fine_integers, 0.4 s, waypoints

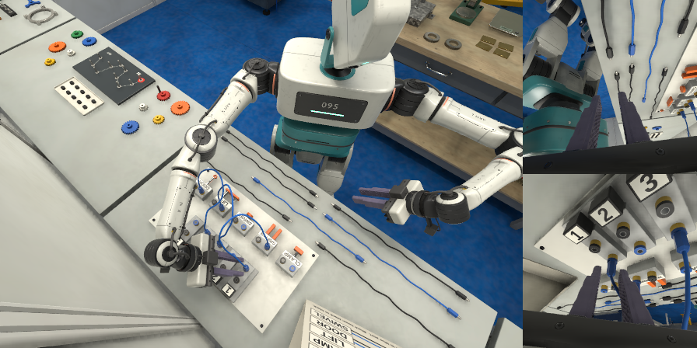R 608 -185 944, -14 62 -77, -97 -22 -1, 28. L 329 152 1004, -35 -58 -73, 86 -51 -1, 28. Base. Camera 737 -93 1767, -48 -9 -87, -19 98 0
60833,-18499,94375,-20460,16260,7294,2845,32917,15196,100426,22846,13018,-9052,2797,0,0,0

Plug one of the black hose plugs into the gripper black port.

61400,-18608,107928,-22928,16235,4268,2846,45367,9049,94532,21880,12905,-9813,2797,-6,-4,-3
